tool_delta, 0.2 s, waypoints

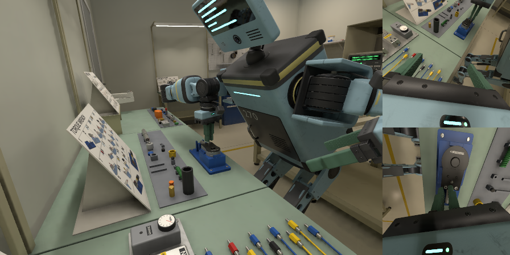R 58 276 763, -1 100 1, -77 0 -63, 11. L 253 173 352, -57 58 59, 72 0 69, 110. Base. Camera 368, -2 28 96, 100 6 0

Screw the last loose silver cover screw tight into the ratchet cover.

R500501500500500460500 L500500500
